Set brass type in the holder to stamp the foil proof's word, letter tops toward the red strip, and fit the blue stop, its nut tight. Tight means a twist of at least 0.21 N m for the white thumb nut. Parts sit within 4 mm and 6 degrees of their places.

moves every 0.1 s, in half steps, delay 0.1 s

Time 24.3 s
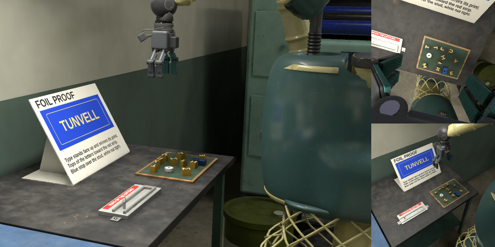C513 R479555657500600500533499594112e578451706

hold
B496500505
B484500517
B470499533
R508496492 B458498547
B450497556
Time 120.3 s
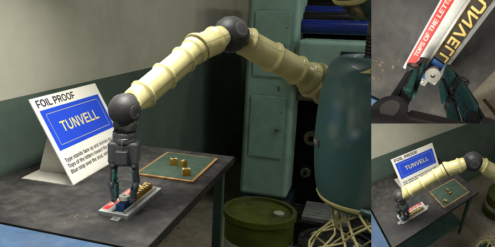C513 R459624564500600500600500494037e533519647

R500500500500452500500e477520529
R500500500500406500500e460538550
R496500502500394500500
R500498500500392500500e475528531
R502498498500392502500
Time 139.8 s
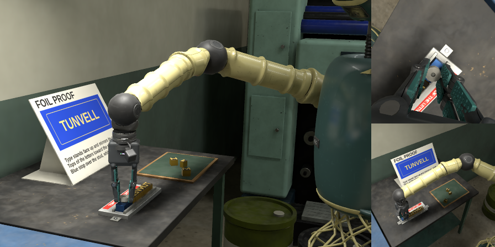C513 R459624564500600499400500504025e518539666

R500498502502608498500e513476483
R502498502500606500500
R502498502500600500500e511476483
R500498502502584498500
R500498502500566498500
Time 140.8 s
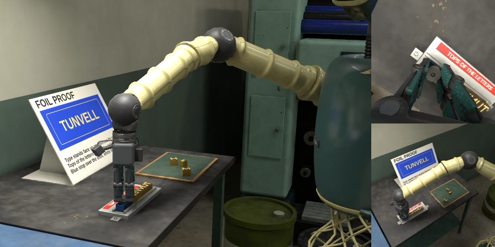C513 R459624564500600500502500600025e524529658

R502498502500558500500
R502498502500558500500
R502498502500558500500e507490486
R502498502500558498500
R502498502500560498500
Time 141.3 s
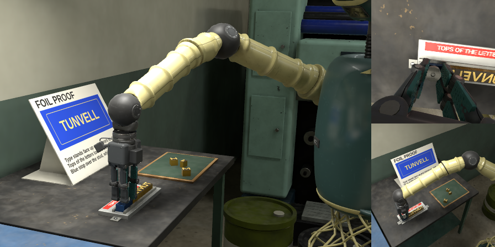C513 R459624564500600500554500584025e527525655

R502498502502560500500
R502498500502556500500
R500498500498476500500e492506510
R500498500498456500500
hold
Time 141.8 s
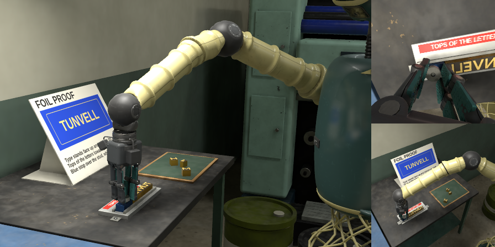C513 R459624564500600499568501573025e529523652

hold
hold
R502500500502546500500
R502500500502584498500e519484473
R502500500502564500500
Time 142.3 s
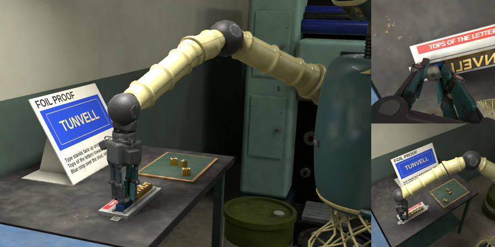C513 R459624564500600500582500557026e530523651

hold
R500500500500508500500
hold
R500500500500504500516
hold
hold
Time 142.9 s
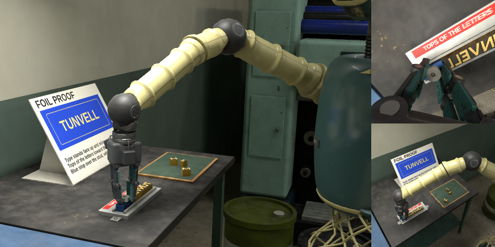C513 R459624564500600500591500542026e531521649

hold
R502496500
R502490500e496500508
R500480500e493502516
R498462502e493496520
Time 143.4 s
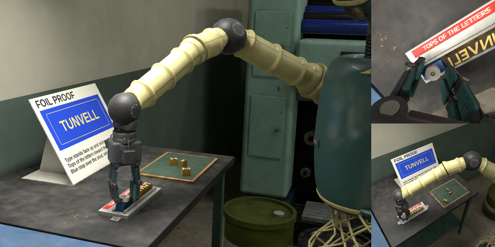C513 R459623564500600500591500540042e531521650

R500444500e503482516
R502430500e510472510
R502422500
R500426500
R500436500
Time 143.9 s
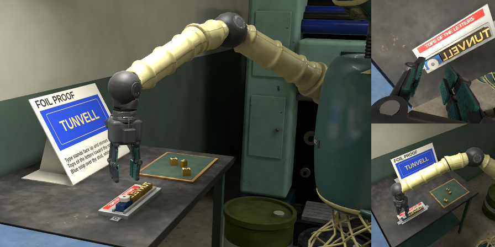C513 R459608564500600500591500540042e532515653

R500458500
R500474500
hold
R500496498
hold
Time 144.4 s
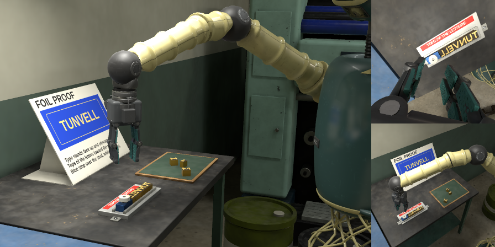C513 R459597564500600500591500540042e535511653

R500500500
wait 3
R500502502
hold
R500500500
hold
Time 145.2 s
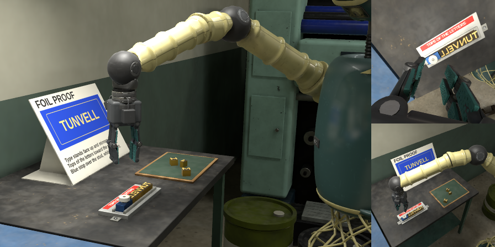C513 R459597564500600500591500540042e535511653

hold
hold
hold
hold
hold
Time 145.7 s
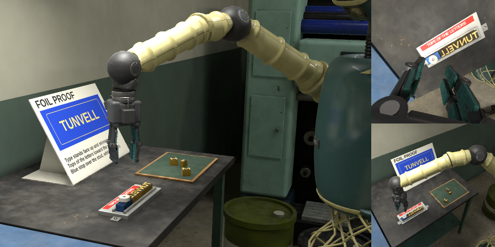C513 R459597564500600500591500540042e535511653

hold
hold
hold
hold
hold
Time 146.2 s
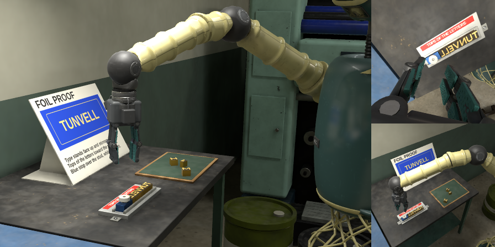C513 R459597564500600500591500540042e535511653

done
